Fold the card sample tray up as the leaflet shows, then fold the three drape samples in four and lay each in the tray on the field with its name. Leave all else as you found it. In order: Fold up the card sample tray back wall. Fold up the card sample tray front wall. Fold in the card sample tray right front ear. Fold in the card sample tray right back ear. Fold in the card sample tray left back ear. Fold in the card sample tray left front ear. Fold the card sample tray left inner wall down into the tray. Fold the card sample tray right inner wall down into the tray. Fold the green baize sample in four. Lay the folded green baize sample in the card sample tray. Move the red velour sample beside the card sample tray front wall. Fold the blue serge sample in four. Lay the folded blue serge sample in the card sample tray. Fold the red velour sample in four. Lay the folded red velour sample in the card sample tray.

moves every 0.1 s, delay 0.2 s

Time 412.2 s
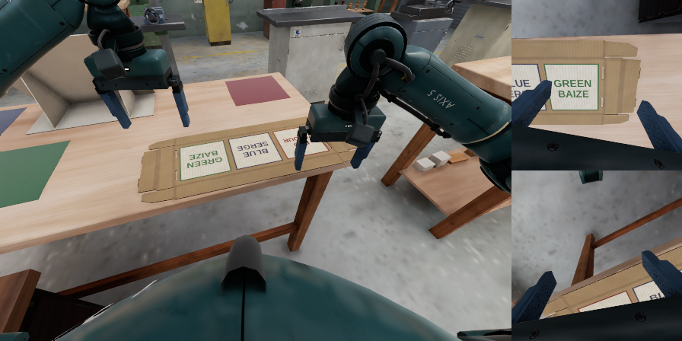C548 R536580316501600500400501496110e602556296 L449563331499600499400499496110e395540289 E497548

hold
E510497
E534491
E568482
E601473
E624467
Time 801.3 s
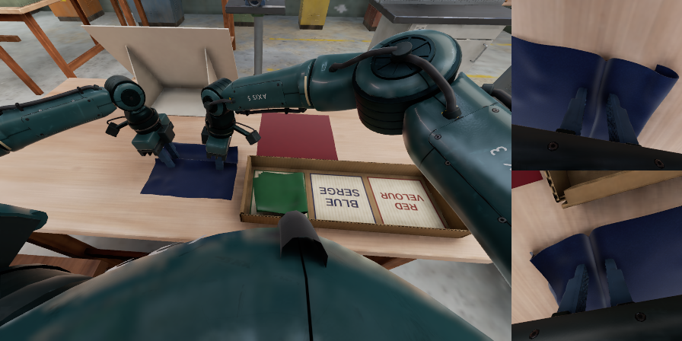C552 R474615337487599502490500400023e540533298 L439614339514599500510499600023e381555284 E510552

R499504500499500500497
L499504500500500500497
R500504500500500500497
L500504500499500500497
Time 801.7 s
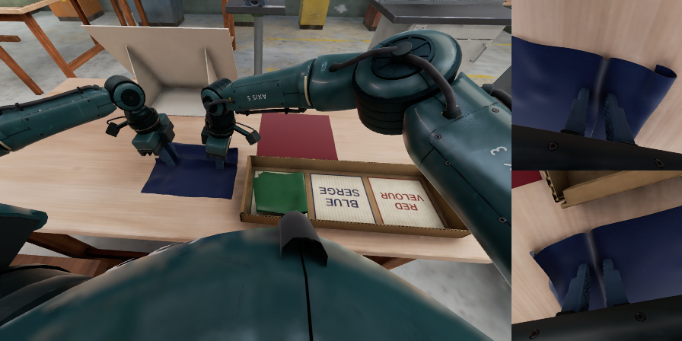C552 R474615337486599501490500401017e540533298 L439614340514599500510498600018e381555284 E510552

R500503500500500500497
L499504500500500500497
R500504500499500500497
L499504500500500500497
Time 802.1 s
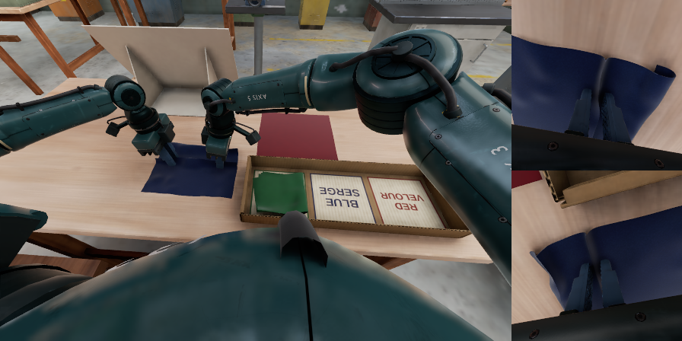C552 R474615337486599502490500401012e540533298 L439614340514599500510499600013e381555284 E510552

R500504499500499500497
L500504500499500500497
R500504500500500500497
L500504500500500500497
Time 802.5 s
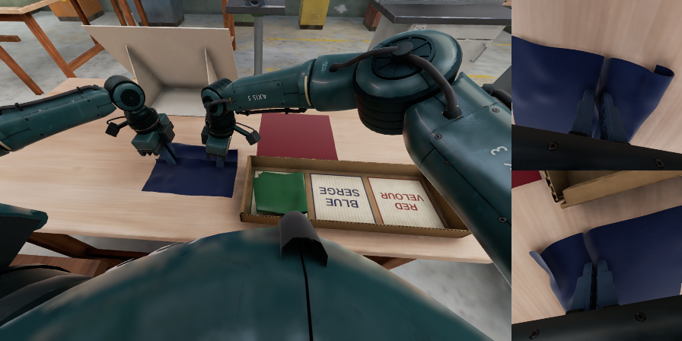C552 R474615336486599502490500400004e540533298 L439614340514599500510498600006e381555284 E510552

R500503500
hold
hold
R500504500500500500507
L500503500499500500507
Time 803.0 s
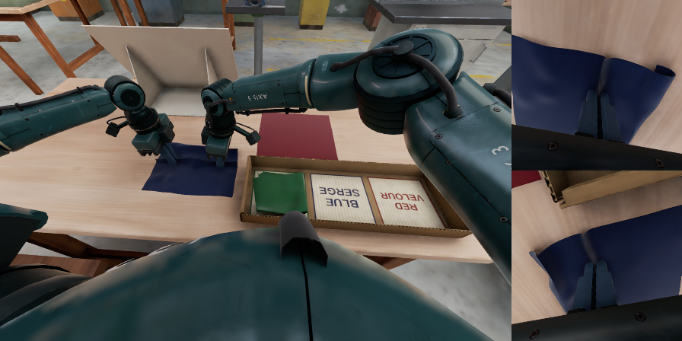C552 R474615336486599502490500401002e540533298 L439614339514599500510498600002e381555284 E510552

hold
L500504500
hold
R500503500
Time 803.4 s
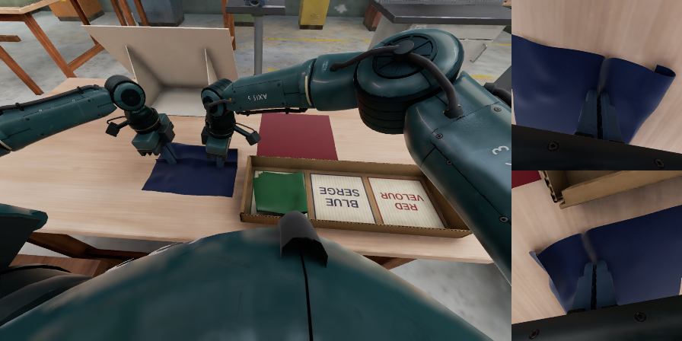C552 R474615336486599502490501401002e540533298 L439614339514599500510499600002e381555284 E510552

hold
R500504500
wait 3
R501497501499499499505 L499497500500499500505
R501489501 L498490500
R500479502 L498480501
R500473501 L499473500
R500471503502500500500 L501470501502500500500
R500472503503500499500 L501470502504500500500
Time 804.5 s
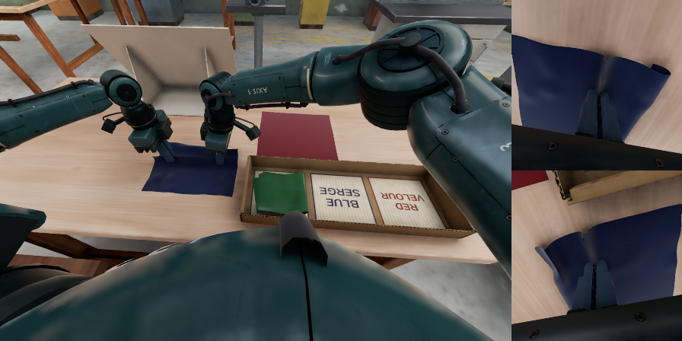C552 R474611336487599501491500400002e540530297 L439610339514599500509499600002e381553283 E510552

R500471502504500499500 L501470503505500500500
R501471502505500500500 L501471503505500500500
R501473504507500500500 L501474504506500499500
R501476506508500499500 L501477506508500499500
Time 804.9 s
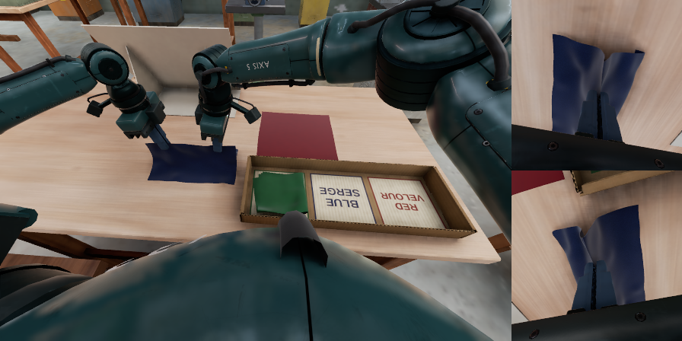C552 R474599337488599505491504401002e541523296 L439597340513599505509494599002e380550283 E510552

R500478507509500499500 L501479507509500499500
R501479509510500499500 L501479508510500499500
R502485512511500499500 L501485512511500499500
R502492516512500499500 L501492517512500499500
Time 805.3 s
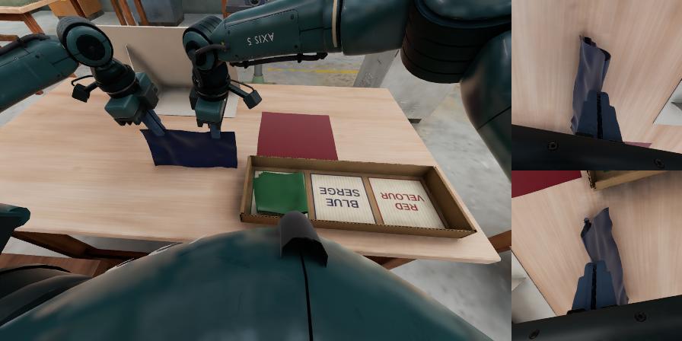C552 R475588340488598516491515402002e543514294 L439587342515598515509483598002e379548282 E510552

R501497518512500499500 L502497519512500499500
R500497517511500499500 L502497517511500499500
R500498510507500499500 L501498510507500499500
L500499503503500500500
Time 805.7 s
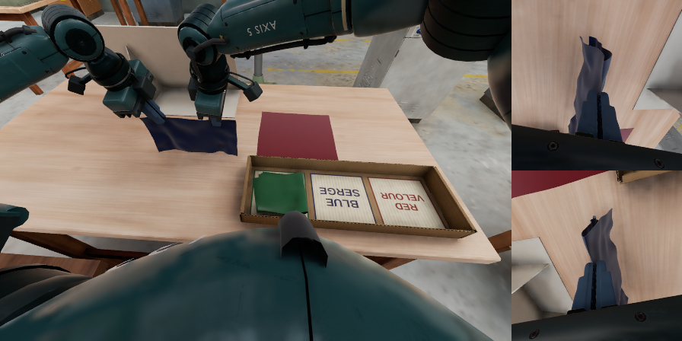C552 R475584346489594532491531405002e542509291 L440582348516594531508467594002e378547280 E510552

hold
hold
hold
hold
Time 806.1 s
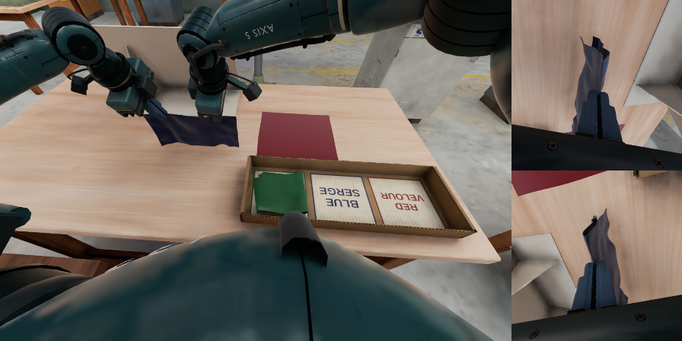C552 R475583349490592538491537408002e541508291 L440582351516591537508461592002e378547280 E510552

hold
hold
hold
hold
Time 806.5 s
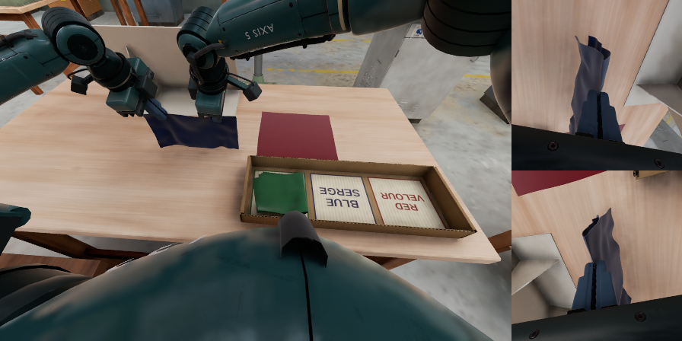C552 R475583349490592538491537408002e541508291 L440582351516591537508461592002e378547280 E510552

hold
hold
hold
hold
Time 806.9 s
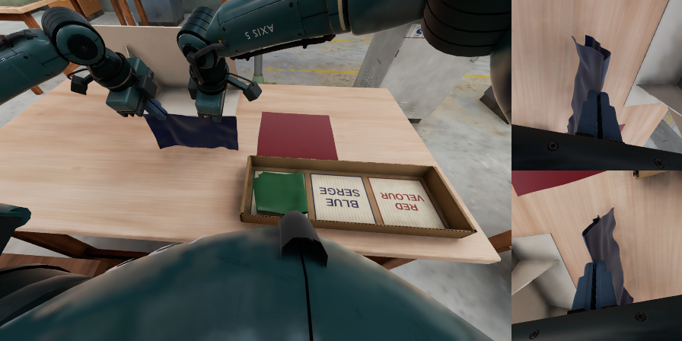C552 R475583349490592538491537407002e541508291 L440582351516592537508461592002e378547280 E510552

hold
hold
hold
hold
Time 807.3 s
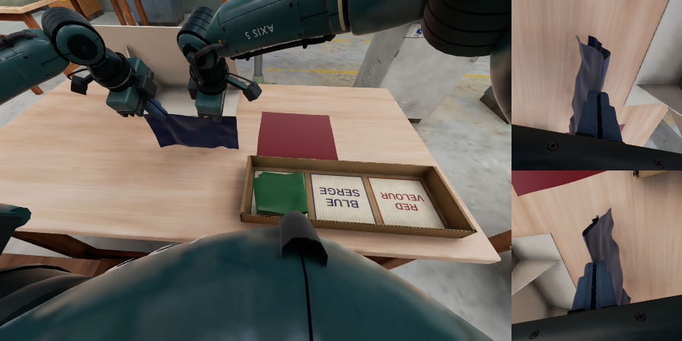C552 R475583349490592538491537407002e541508291 L440582351516592537508461592002e378547280 E510552

hold
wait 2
Re504504503
Re511515509
Re516525513
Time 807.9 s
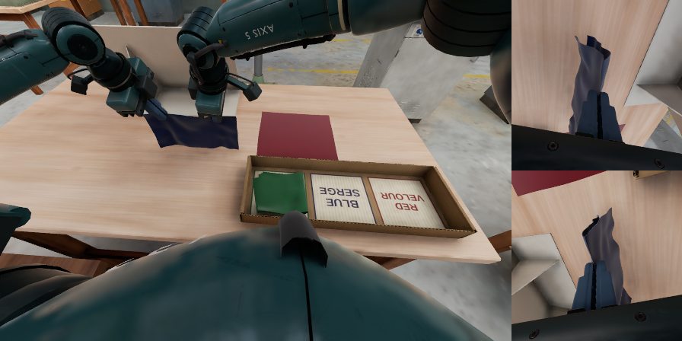C552 R475583349490592538491537408002e541508291 L440582351516592537508461592002e378547280 E510552

Re516530513
Re514533512
Re510536511
Re508535508
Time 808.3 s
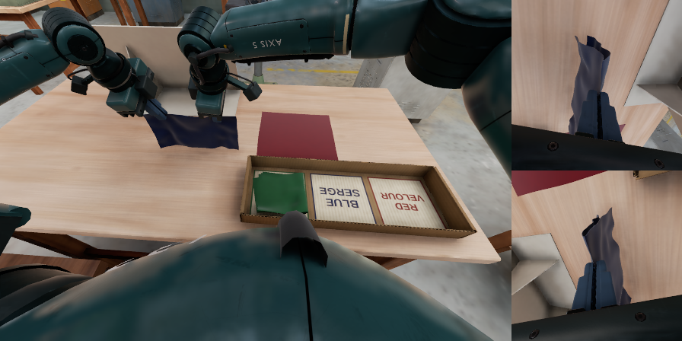C552 R475583349490592538491537407002e546517295 L440582351516592537508461592002e378547280 E510552

Re505537506
Re502539504
Re499537502
Re495538499
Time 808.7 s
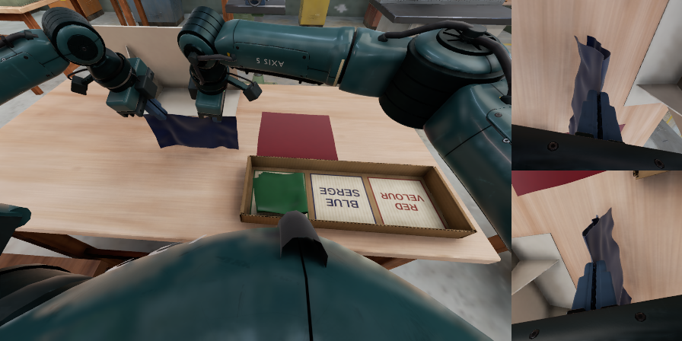C552 R475583349490592538491537407002e550532299 L440582351516591537508461592002e378547280 E510552

Re492538497
R500502505504500500500e494528497 L501501506503500500500
R501504513509500500500e501515498 L502503515508501499500
R501504519512500500500 L503504521511501499500
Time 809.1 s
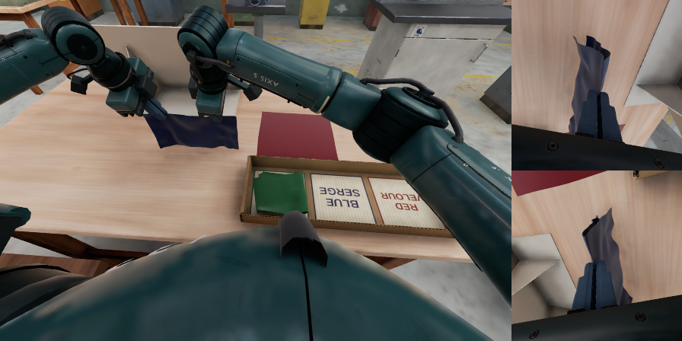C552 R475583349490592538491537407002e548548299 L440582351516591537508461592002e378547280 E510552

R501504521512500500500 L502505522512500499500
R500508514510500500500 L501509514509500499500
R500515503 L500514502
R499516492 L499516492
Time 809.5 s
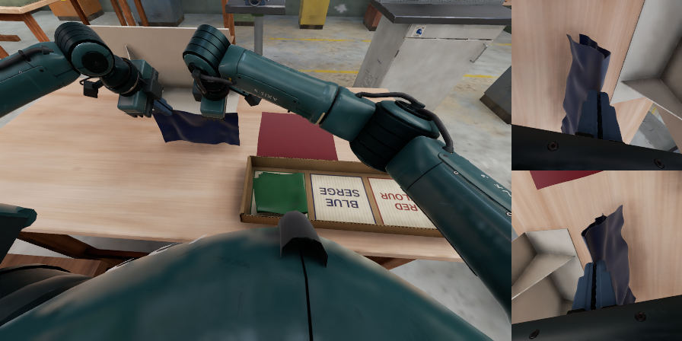C552 R476585356490585552491551415002e548552298 L441584359517585550508448585002e378549280 E510552

R499514486 L499514485
R499511483 L499511482
R499511482e503512498 L498510481
R499512481e502515497 L498512480
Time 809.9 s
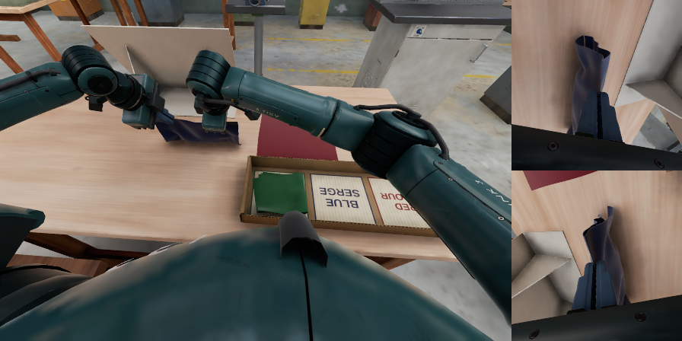C552 R476591353490583554491554416002e550556298 L441590355518584552508446584002e376549277 E510552

R498515479 L498515478
R498518477 L498518477
R498520476 L498519477
R498518477e500519494 L498517478
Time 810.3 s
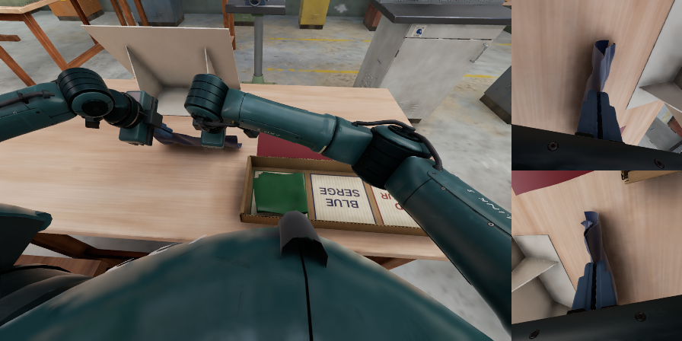C552 R475597345490583554491553416002e552562297 L440595347518584552508446584002e373548270 E510552

R497515480e497524491 L498515480
R497514482e496525490 L497514482
R498514483e497522490 L498514483
R499515483500500499500e497521490 L498515484
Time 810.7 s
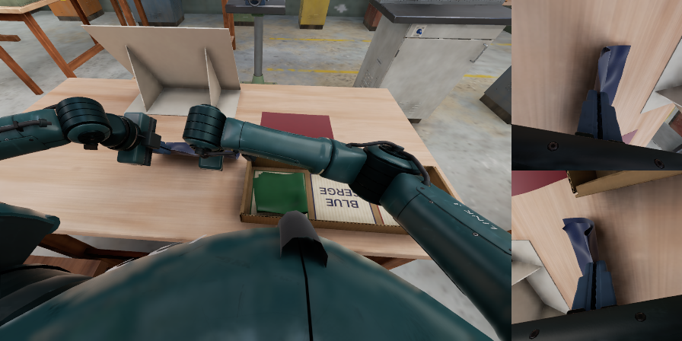C552 R474604336490584554491553416002e552570294 L439602338518584552508446584002e371546264 E510552

R499515484e498521489 L497515484
R498514482e497521488 L497514482
R498511479e497521486 L498512479
R499508483e498516489 L499508482
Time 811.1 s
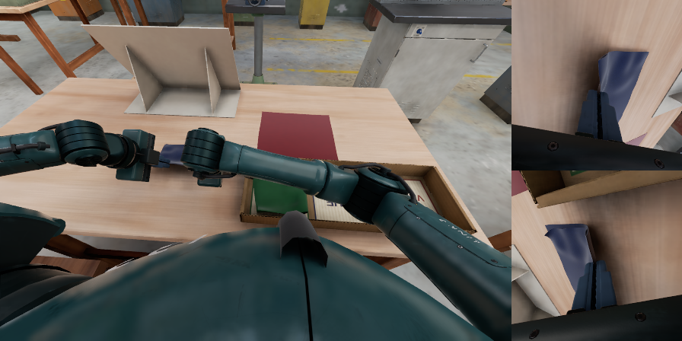C552 R474610329490584554492553416002e551579290 L438608331518584552508446584002e370544260 E510552

R499504492
hold
hold
hold
